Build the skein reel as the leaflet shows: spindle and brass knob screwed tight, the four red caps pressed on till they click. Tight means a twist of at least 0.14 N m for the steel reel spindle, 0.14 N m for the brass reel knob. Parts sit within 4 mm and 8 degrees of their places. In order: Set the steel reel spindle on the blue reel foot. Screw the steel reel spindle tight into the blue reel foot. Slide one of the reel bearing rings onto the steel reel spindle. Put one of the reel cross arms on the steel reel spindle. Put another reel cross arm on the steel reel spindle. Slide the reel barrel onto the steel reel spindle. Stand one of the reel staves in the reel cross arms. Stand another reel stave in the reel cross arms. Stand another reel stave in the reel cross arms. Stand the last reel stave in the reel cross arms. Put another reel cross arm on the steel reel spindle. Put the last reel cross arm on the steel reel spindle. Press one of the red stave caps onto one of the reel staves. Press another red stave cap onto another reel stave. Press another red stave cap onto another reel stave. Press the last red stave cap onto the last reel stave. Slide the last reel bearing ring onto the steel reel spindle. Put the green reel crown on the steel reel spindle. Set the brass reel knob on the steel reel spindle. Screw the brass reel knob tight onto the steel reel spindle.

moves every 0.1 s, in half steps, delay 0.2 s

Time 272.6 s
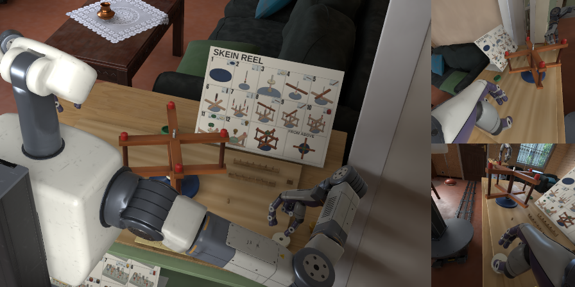C539 R560791516469590471430499572032t515523624i523570625m507570625r490541566l479539559e559746442 L412752590516594470412500453033t515477624i523429625m506430625r490460566l479461560e314727552

hold
hold
R498500501
hold
hold
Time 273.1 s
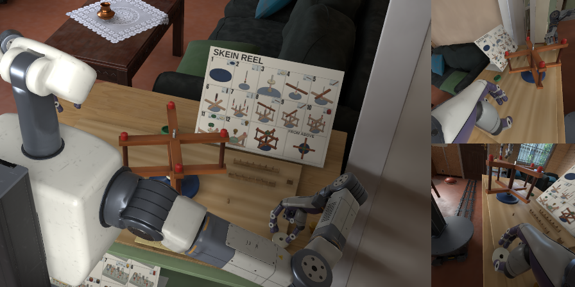C539 R561793516470591471430500572032t515523624i523570625m506570625r490541566l479539559e559746443 L411752590516594470412500453033t515477624i523429625m506430625r490460566l479461560e314727552

R500500500t500499500i500502501m500499500
Rt500492501i499510502m499492496
Rt500479502i496523502m498481479
Rt500473500i495528499m499475460
Rt500474497i494523496m501484459
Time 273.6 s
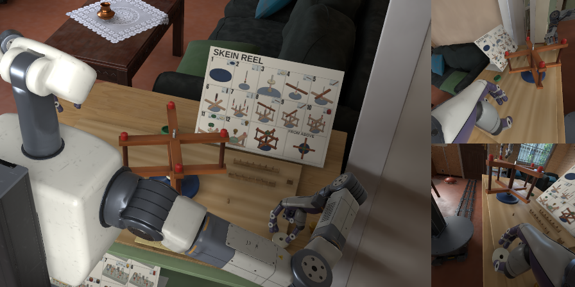C539 R561793516470591471430500572038t515518625i523577627m506565622r490541566l479539559e559746443 L411752590516594470412500453033t515477624i523429625m506430625r490460566l479461560e314727552

Ri495512496m501496476
Rm501498491
Rm500499495
Rm500499496
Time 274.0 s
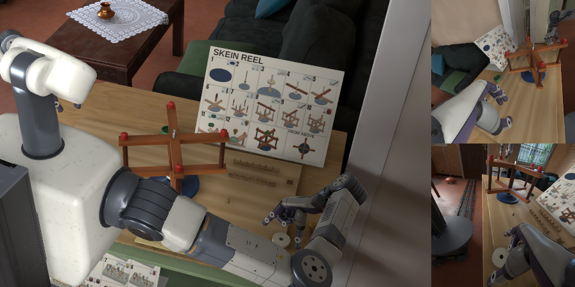C539 R561793516470591471430500572069t515489624i516603625m506545578r490541566l479539559e559746443 L411752590516594470412500453033t515477624i523429625m506430625r490460566l479461560e314727552

hold
hold
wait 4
R500510500t500504501i500498500
R500520500498500501500t500515501i500488501
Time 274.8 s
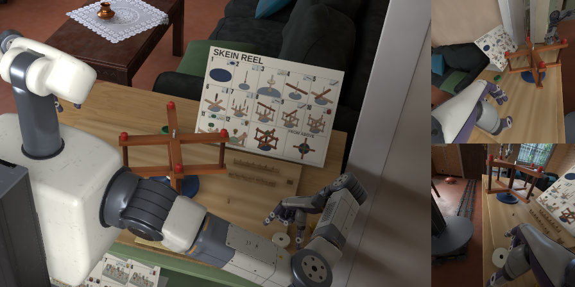C539 R561793516470591471430500572069t515488623i515602625m506543574r490541566l479539559e559746443 L411752590516594470412500453033t515477624i523429625m506430625r490460566l479461560e314727552

R500530500t500515500i500490500
R501532502t500512496i500493498
R500532500t500509491i500493489
R500530500t501511484i501489482
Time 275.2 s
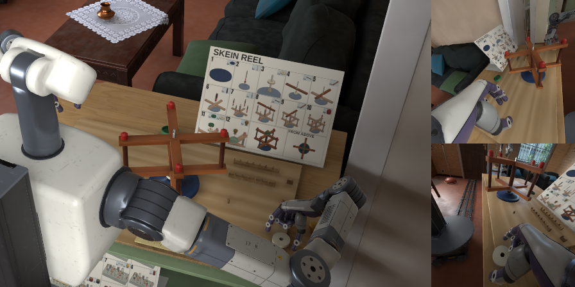C539 R561798516469590470430500572047t515504623i515590625m506543574r490541566l479539559e558749444 L411752590516594470412500453033t515477624i523429625m506430625r490460566l479461560e314727552

R502524499t501509496i499494499
Rt499506498i500494499m500500497r500500498l500501498
Rt499506498i500493498r500500497l501500497
Rt500504495i500495494m500500497r500500497l501500497
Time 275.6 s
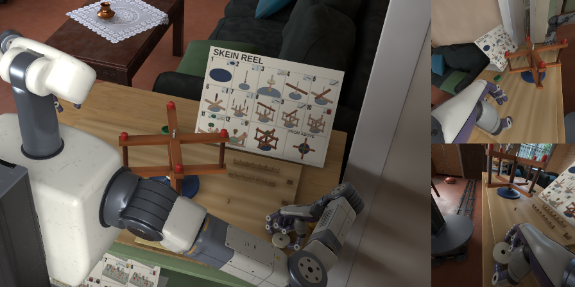C539 R561801516469591471430499572030t516516614i516579617m506543573r490541565l479539559e557750445 L411752590516594470412500453033t515477624i523429625m506430625r490460566l479461560e314727552

R501508497t500503497i500495496m500500497r500500497l501501497
Rm500500497r500500497l500500498
Rm500500497r500500497l500500498
Rt501503499m500500497r500500497l500500498
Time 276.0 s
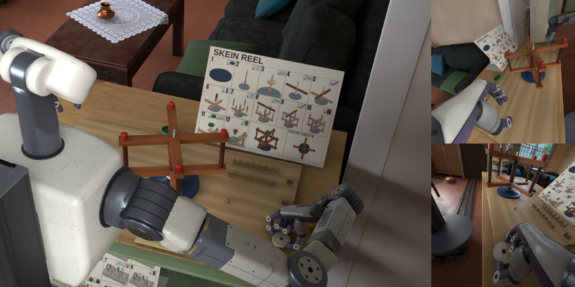C539 R560802516469590471430500572026t515518610i516576611m506543569r490540561l479540555e557750445 L411752590516594470412500453033t515477624i523429625m506430625r490460566l479461560e314727552

Rm500500497l500501498
Rm500500497r500501497l500501498
Ri500497499m500500497
Rt500502499m500501498l500501499
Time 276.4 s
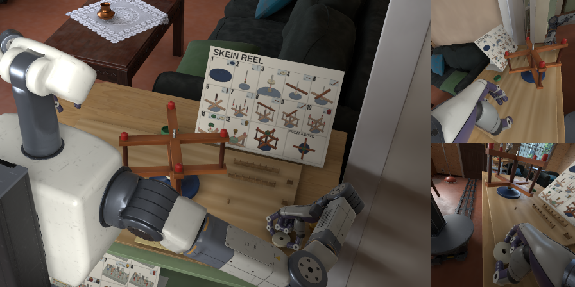C539 R561802516469590470430500572026t516519610i516576611m506544565r490541558l479540552e557750445 L411752590516594470412500453033t515477624i523429625m506430625r490460566l479461560e314727552

Rr499501499
Rm500501499l500501499
Rr499502499
hold
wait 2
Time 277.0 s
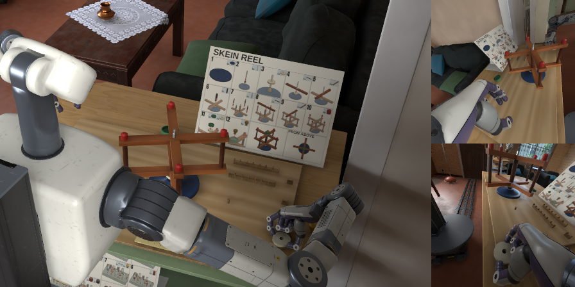C539 R561802516469590470430500572027t516519609i516576610m506545563r489543556l478542551e557750445 L411752590516594470412500453033t515477624i523429625m506430625r490460566l479461560e314727552

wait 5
R500492500
R502476499
R503462501t499503499
R500458500
R498466501
Ri501497499
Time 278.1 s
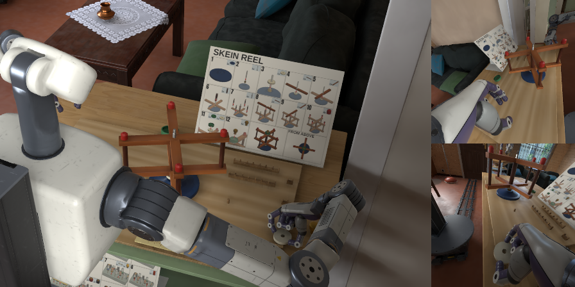C539 R561797516469590470430500572026t515519609i516576610m506545563r489543556l478542551e558748444 L411752590516594470412500453033t515477624i523429625m506430625r490460566l479461560e314727552

Rt501502500
R500500500
Ri500497499
R498498501
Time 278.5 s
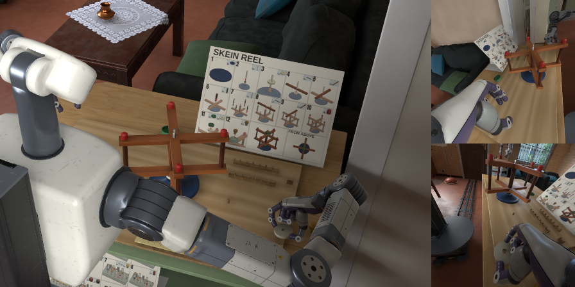C539 R561794516469590470430500572026t515519609i516576610m506545563r489543556l478542551e558747444 L411752590516594470412500453033t515477624i523429625m506430625r490460566l479461560e314727552

R487488505502498499500
R473474513t500503499
R454456524503496498500
R438442533505496497500e506488503
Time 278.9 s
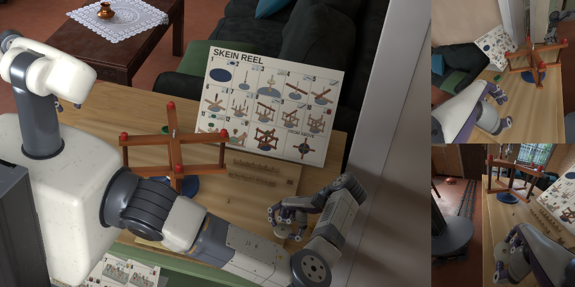C539 R559793517470591470430500571026t515518609i516575610m506545563r489543556l478542551e558747443 L412752590516594470412500453033t515477624i523429625m506430625r490460566l479461560e314727552

R427434542505496497500e507490512
R423434546503496498500
R422436549503496498500
R421436552503494498500
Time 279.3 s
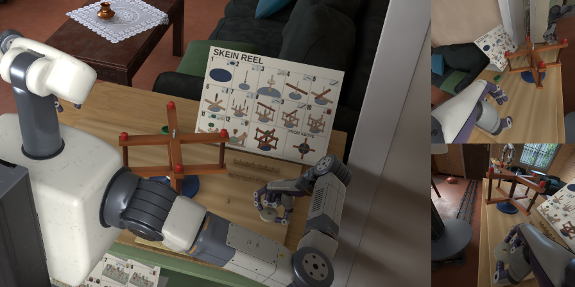C539 R547781523473592472428499569026t515519609i516575610m506545563r489543556l478542551e559745446 L411752590516594470412500453033t515477624i523429625m506430625r490460566l479461560e314727552

R421436552
R421438554500496500500t500502500
R422440553500496500500
R423440555500496500500
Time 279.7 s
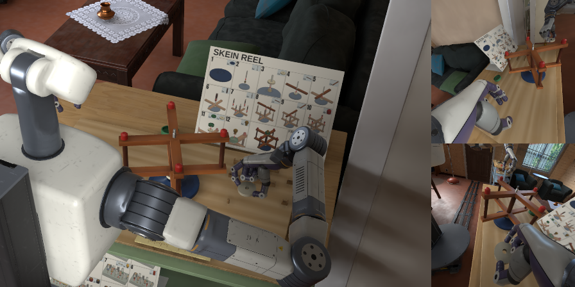C539 R531769534475593473426499567026t515519609i516575610m506545563r489543556l478542551e559747457 L411752590516594470412500453033t515477624i523429625m506430625r490460566l479461560e314727552

R421442556500496500500
R422444558499496503500
R420446557
R420452557498498504500
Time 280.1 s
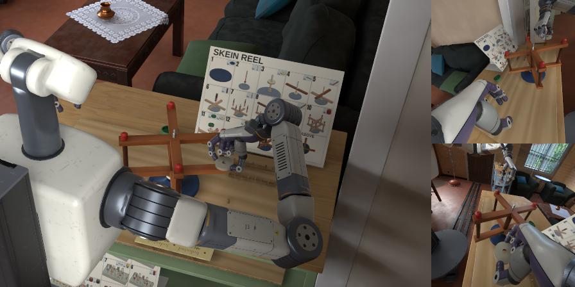C539 R516757545476593472424500565027t515518609i516575610m506545563r489543556l478542551e556748475 L411752590516594470412500453033t515477624i523429625m506430625r490460566l479461560e314727552

R415456560497496502500
R417462564497496502500
R422474561498498504500
R428490552496498505500
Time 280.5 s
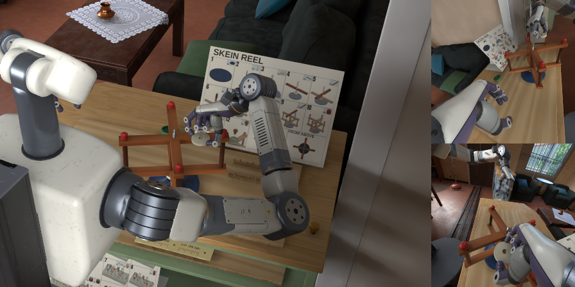C539 R499747556475592469422500563027t515518609i516575610m506545563r489543556l478542551e549745494 L411752590516594470412500453033t515477624i523429625m506430625r490460566l479461560e314727552

R451510535
R474522519
R491520505
hold
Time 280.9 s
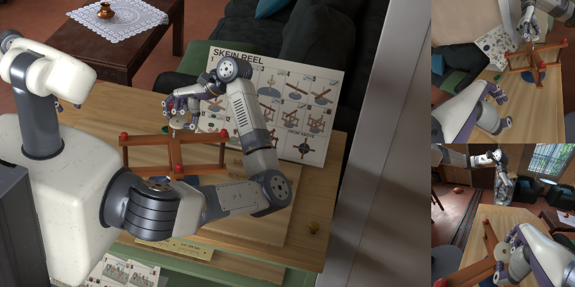C539 R487746566474590466421500561027t515518609i516575610m506545563r489543556l478542551e543745503 L411752590516594470412500453033t515477624i523429625m506430625r490460566l479461560e314727552

R500502500t500503499
hold
hold
R499506498
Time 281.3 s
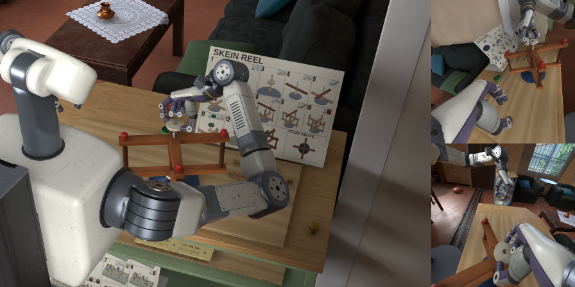C539 R486748566474591467421500562026t515519609i516575610m506545563r489543556l478542551e542746503 L411752590516594470412500453033t515477624i523429625m506430625r490460566l479461560e314727552

R496512498503500501500t501503499i501497497
R495518496t501503498i501498497
R498520497t501501498i501499498m500500501r500500501l500500501
R499520498t500500499i500500499m500500502r500499502l501499502
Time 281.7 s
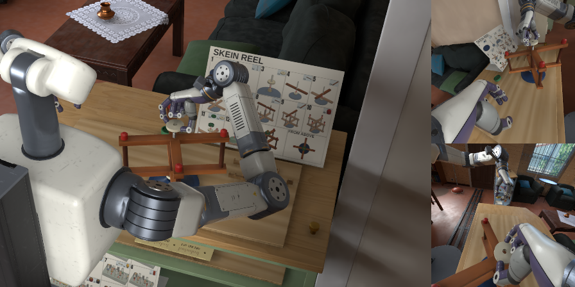C539 R486750566473591468421499562026t515519608i516575609m506545563r489543556l478542551e542747501 L411752590516594470412500453033t515477624i523429625m506430625r490460566l479461560e314727552

R500520500m500499504r500499503l501499503
R500518500m500499504r500499503l501499503
R502520499t500499500i499500500m500499504r500499503l500499503
R501520497m500500504r500499503l500499503
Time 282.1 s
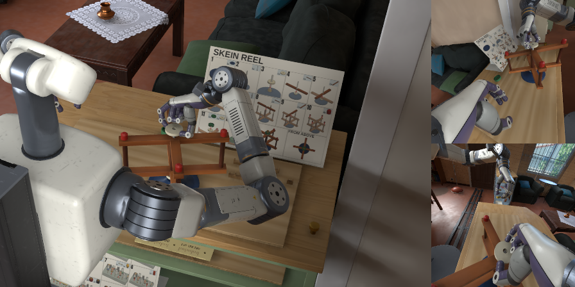C539 R486754565473591468421499562027t515518607i516576607m506544566r490542559l479541553e542749500 L411752590516594470412500453033t515477624i523429625m506430625r490460566l479461560e314727552

R501518497i500501500r500499503
R500510500t501501499i500499500m500500502l501500502
Rt500499500i500501500m500500502r500500502
hold
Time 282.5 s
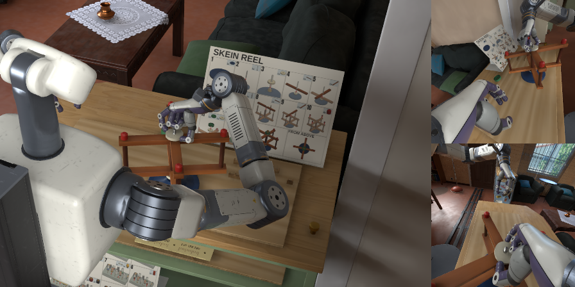C539 R486757565473591468421499562028t516517607i516577607m506544570r490541562l478539556e542751499 L411752590516594470412500453033t515477624i523429625m506430625r490460566l479461560e314727552

Rl500500501
Rt500498500i500501500m500500503r500500502l500500502
hold
Rt500499500 Lt500505501i499493501m500506497
Lt500517502i497481502m499520483
Rr500499501 Lt500527501i494472500m499524467
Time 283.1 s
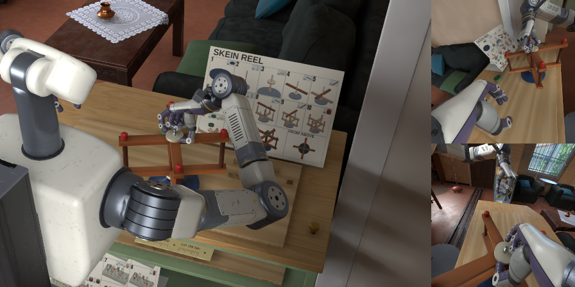C539 R486757565473591468421499562030t516515607i516578607m506544574r490541565l479539559e542751499 L411752590516594470412500453033t515477624i523429626m506430625r490460566l479461560e314727552

Lt501527498i495474497m500518459
Lt501519496i495485496
Lm501501484
Li498497499m501500493
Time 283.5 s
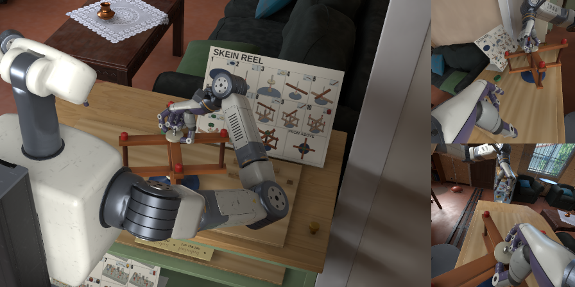C539 R486757565473591468421499562030t516515607i516578607m506544575r490540566l479540559e542751499 L411752590516594470412500453064t515506625i518398625m505456585r490460566l479461560e314727552

hold
hold
Rt499497503i499504505 L516508507t500484502i500511501
R500496500 L533516518501502502500
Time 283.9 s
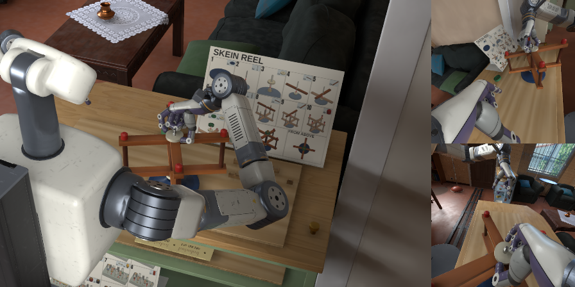C539 R486757565473591468421499562030t516515607i516578607m506544575r490540566l479540559e542751499 L411752590516594470412500453071t516512623i515396624m507456574r490460566l479461560e314727552

R502482499t499497504 L557530532t499491501i500512500
R504462495501500502500t500499502i500500501 L577538542500504504500t499495500i500504500
R519442477508504502500 L588544546500506504500t500496500i500503500
R539434455514510504500 L596546547502508503500t500489500i500508501m500500498r500500498l500499499e598536559
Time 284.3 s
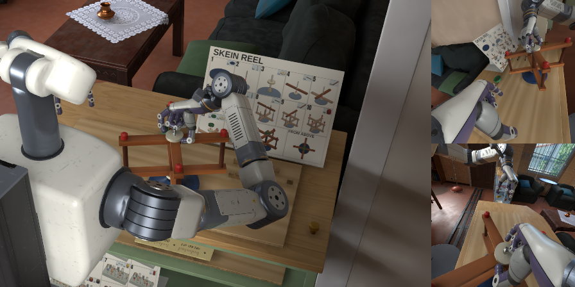C539 R486755565473591468421499562036t515512611i515582612m506544575r490540566l479540559e543750500 L419756594515594470411499454051t515499625i515409625m507456574r490460566l479461560e324734560

R564442434520518507500e559492409 L596548547503510505500t500499500i500501500m499500500r500500501l501500500
R578454423524526509500 L594548548504510507500t500502500r500500501
R590470424524530509500 L592548549504510507500m500500501r500500501l500500501
R596484427518532508500 L593548551506512506500
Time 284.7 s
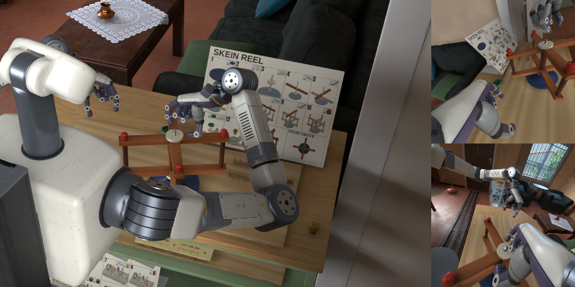C539 R494743556468593480427489568035t515512611i515582613m506544575r490540566l479540559e553748484 L437765604510595469409496459043t515492625i515413626m506456574r490460566l479461559e344741571

R600498434510532506500 L594546552506512506500
R603506439503534505500 L592548553507512505500
R606514444495532503500 L591548552508512507500
R608520450488532500500 L589550551510512506500
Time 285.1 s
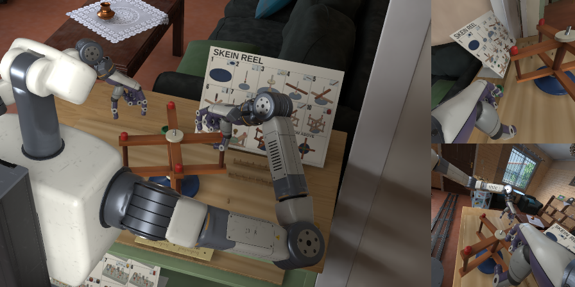C539 R513741543462592499444478580035t515512611i515582613m506544575r490540566l479540559e560746455 L456774614503596471406493467047t515495625i515411625m506456574r490460566l479461560e368743577

R609528457484530496500 L588548549510512506500
R609532461480528493500 L581546546512510505500
R605534466479522491500 L566534536514506504500
R598534470479520491500 L546524524511504503500
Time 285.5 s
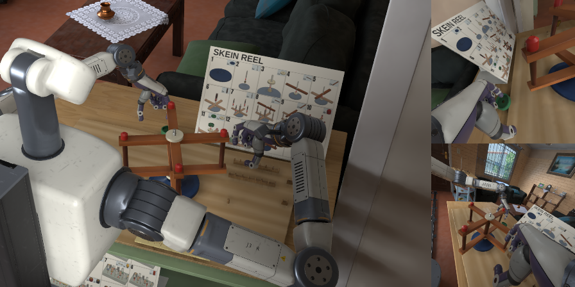C539 R535745533462593500463485592035t515512611i515582613m506544575r490540566l479540559e561738437 L473784624497597476404491474047t515495625i515411625m506456574r490460566l479461560e393740578

R578528476483514494500 L521512513507502501500
R556518484488508495500
R528510493 L499502503
R511504499
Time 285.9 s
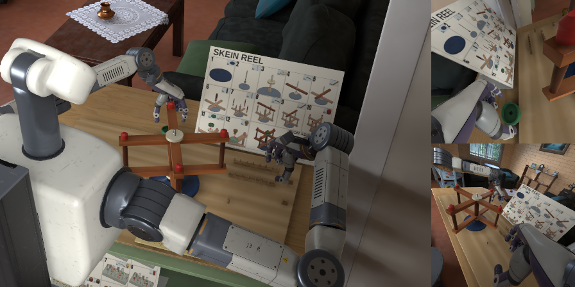C539 R553751527465594493474498597035t515512611i515582613m506544575r490540566l479540559e561733433 L481788628494598482403490477047t515495625i515411625m506456574r490460566l479461560e402737576

hold
R500500500
hold
hold
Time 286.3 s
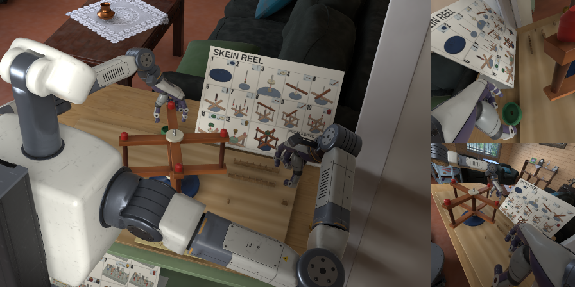C539 R555752527467594491475500597035t515512611i515582613m506544575r490540566l479540559e561733433 L481788628495598482403491477047t515495625i515411625m506456574r490460566l479461560e402737576

hold
R498500501
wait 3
L499514503
L498528504
L498538504
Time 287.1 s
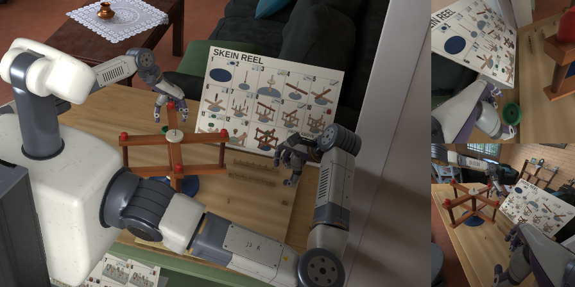C539 R555752527467594491475500597035t515512611i515582613m506544575r490540566l479540559e562733433 L481789629495598482403491476047t515495625i515411625m506456574r490460566l479461560e403738576

L498538504
L498534501
L499530498
L500518500
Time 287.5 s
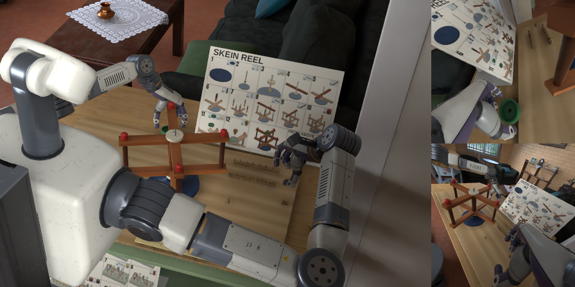C539 R555752527467594491475500597035t515512611i515582613m506544575r490540566l479540559e562733433 L480797629495598482403491476047t515495625i515411625m506456574r490460566l479461560e405740575

hold
hold
L500500500t500496500i500505500
hold
